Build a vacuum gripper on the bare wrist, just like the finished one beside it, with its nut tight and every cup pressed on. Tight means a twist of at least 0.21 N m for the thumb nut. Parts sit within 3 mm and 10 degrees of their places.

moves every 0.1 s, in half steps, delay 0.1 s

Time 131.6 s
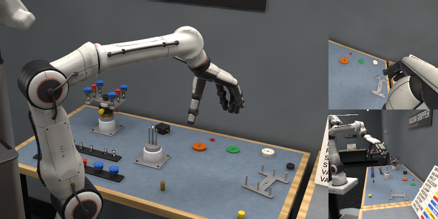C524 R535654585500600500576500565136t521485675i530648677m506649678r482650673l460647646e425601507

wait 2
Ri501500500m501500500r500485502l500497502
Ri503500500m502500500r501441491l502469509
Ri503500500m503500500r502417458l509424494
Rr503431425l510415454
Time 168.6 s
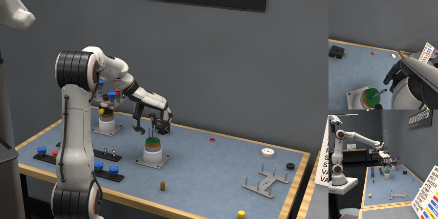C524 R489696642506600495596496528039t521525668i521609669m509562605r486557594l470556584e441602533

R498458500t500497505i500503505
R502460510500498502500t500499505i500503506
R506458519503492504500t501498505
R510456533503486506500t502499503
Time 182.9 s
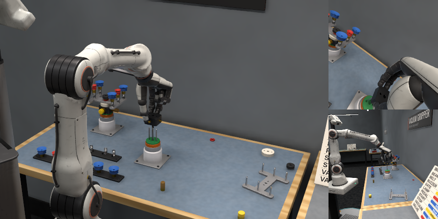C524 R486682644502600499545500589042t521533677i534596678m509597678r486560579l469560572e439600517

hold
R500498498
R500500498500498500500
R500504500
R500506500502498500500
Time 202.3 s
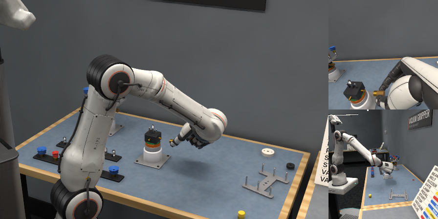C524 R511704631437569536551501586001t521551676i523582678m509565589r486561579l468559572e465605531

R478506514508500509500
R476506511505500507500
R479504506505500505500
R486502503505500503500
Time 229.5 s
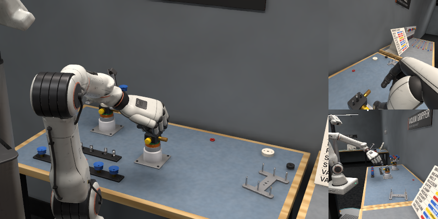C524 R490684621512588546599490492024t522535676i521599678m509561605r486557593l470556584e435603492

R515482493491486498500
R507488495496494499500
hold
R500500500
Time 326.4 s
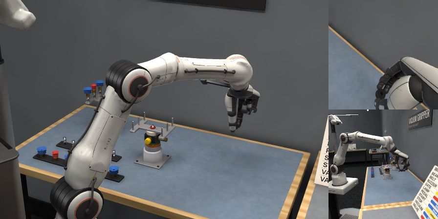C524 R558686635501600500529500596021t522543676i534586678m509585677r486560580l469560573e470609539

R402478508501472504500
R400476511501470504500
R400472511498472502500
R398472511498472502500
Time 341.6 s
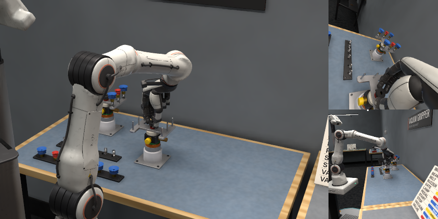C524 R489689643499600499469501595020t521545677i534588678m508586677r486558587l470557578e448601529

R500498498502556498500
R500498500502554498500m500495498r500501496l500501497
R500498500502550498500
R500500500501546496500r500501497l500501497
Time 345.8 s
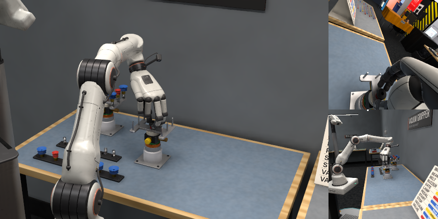C524 R489689643500600500553500415033t520539677i534593678m509594678r486558586l469556578e448617567

R502486498502442500500r500501505l500501504
R502494498500422500500r500500503
R499498496500412500500l501500502
R497496496502408500500r500499502l501499502
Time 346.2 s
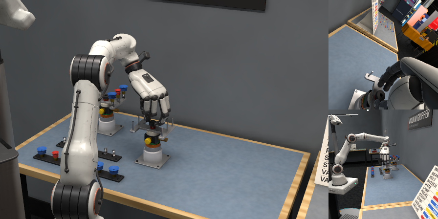C524 R489687644499600499586500449033t521539677i534594678m509594678r486558592l469556583e444608553

R499494496504406499500
R499496494504404499500
R499498494504404499500m500501500
R499496496504404499500
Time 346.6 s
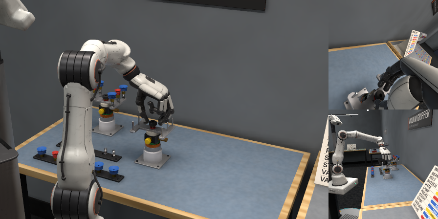C524 R489687643499600498598501518033t521539677i534594678m509594678r486557594l470555585e441601531

R501496496504418499500
R501496496504436501500
R499496496504442501500
R502496498504446501500
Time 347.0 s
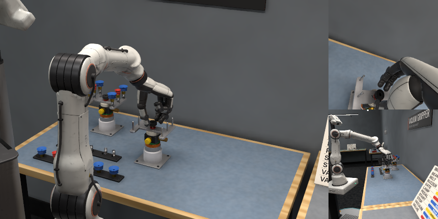C524 R489687643500600498572501570034t521539677i534594678m509594678r486557594l470555585e440600520

R502496498504452501500
R504498497502454502500
R503498495502456502500
R503498495502456502500
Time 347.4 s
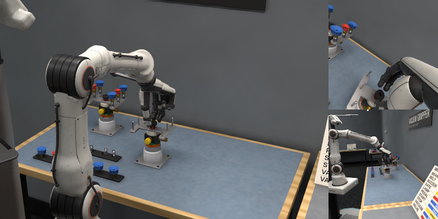C524 R489687643500600499541501591034t521539677i534594678m509594678r486557594l470555585e440600519

R502498498502454502500
R502500498500454502500
R502500498500454502500
R502498498501454504500
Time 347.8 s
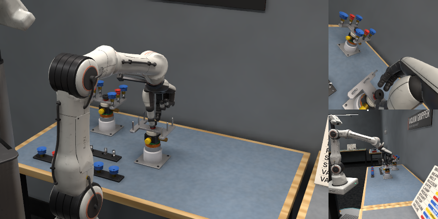C524 R489687643501600499512501599034t521539677i534594678m509594678r486557594l470555585e442600521

R502498500501446504500
R502498500500438502500
R500500498500438502500
R500508498501446504500
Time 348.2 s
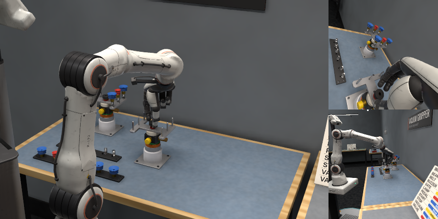C524 R489687643501600500466501594034t521539677i534594678m509594678r486557594l470555585e449602531

R500514498499460504500
R502510498498478502500
hold
hold
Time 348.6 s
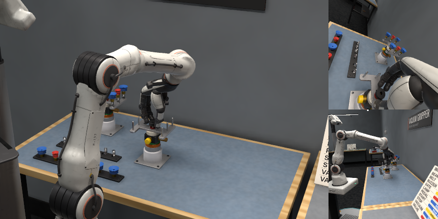C524 R489689643500600500443500582034t521539677i534594678m509594678r486557594l470555585e454604536

Rt500503500i500498500m500498500
Rt500505500i500496500m500496500
Rm500496500
Rt500504500i500496500m500496500
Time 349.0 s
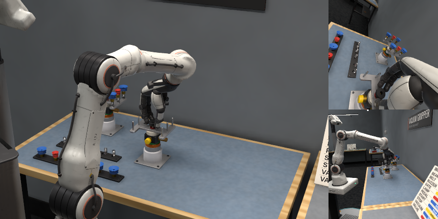C524 R489689643500600500444500583026t521543677i534590678m509591678r486557594l470555585e454604536

Rt500499500i500496500m500496500
Ri500496500m500496500
Ri500501500m500496500
Rm500495500
R499498496500502500500t500504499i499498499m500499499
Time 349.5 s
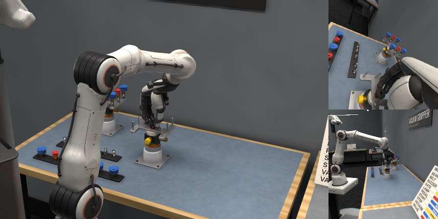C524 R489689643500600500444500583024t521542677i534589678m509586678r486557594l470555585e454604536

R499498496500516500500t501509498i499494499m500498498r500501497l500501497
R499498496500532500500t501513497i499493498m500496497r500500496l501500496
R500496498500548500500t501510498i499495499r500500496l501501496
R500496498502562500500t502511497i499494498m500495498r500500496l501501496
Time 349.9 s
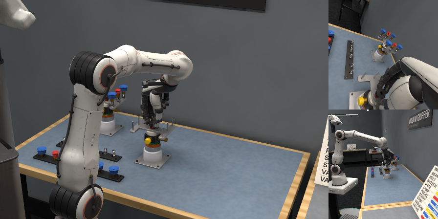C524 R489689643499600499463501593021t521544676i534587678m509586677r486557590l471556581e450602532

R499496496502564498500t502513497r500500496l500500496
R499496496502560498500t502514496i499493498m500494498r500501496l500500497
R500496498502554498500r500501496l500500497
R500496498502550498500r500501496l500501497
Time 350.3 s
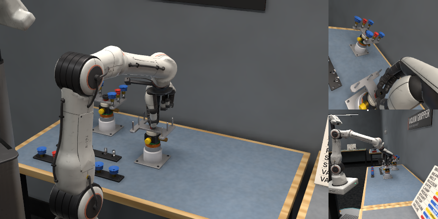C524 R489689643499600499508501600021t521544676i534587678m509586677r486558585l471556577e443600523

R498496498502546498500r500501496l500501497
R498498498500546498500
R500498498500544498500t503514496r499501498l500501498
R500498498500544498500r499502498
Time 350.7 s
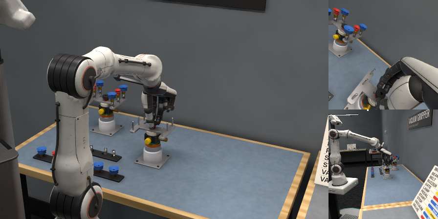C524 R489689643499600500541501591020t520544676i534587678m509585677r486559581l470558573e440600519

R500498500500546498500
R498498500500548498500r500502499l500501499
R498498500500550498500
R498498500500556498500
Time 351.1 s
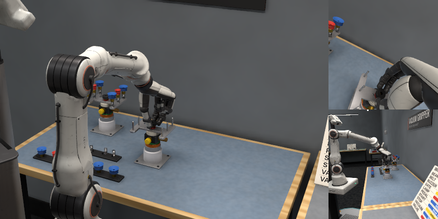C524 R489689643499600500571501571020t521544676i534587678m509585677r486561580l469559572e440600519

R500498502498564498500
R500498502498568498500
R500500502498570498500
R500500502498572498500
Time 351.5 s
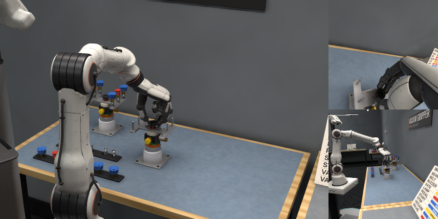C524 R489689643499600501596501527020t520544676i534586678m509585677r486561580l469559572e441601529

R502500502498570498500
R502500502498570498500
R502500502498570500500
R502500502498572500500t505515496m499495498
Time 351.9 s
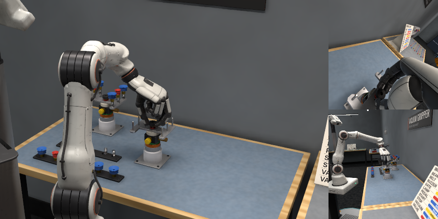C524 R488689643500600501598500481020t520544676i534586677m509585677r486561580l469559572e442604541

R502500500498572500500
R502500500498570500500
R504500499498570500500
R504500499498562502500
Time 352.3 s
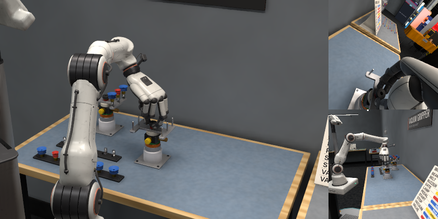C524 R488689643501600501570500429020t521544676i534586678m508585677r486561580l469559572e445613561

R504502501498548502500
R504500501498532500500
R504500499500514500500
hold
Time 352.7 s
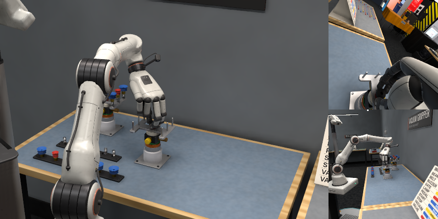C524 R488689643501600500551500414020t521545676i534587678m508585677r486561580l469559572e448618567

hold
Rt503510498i499495499m500496499
Rt501503500i500498500m500499500
R504500499t500499500i500501500m500501500
Rt500499500m500501500
Rt501499500i500502500m500502500
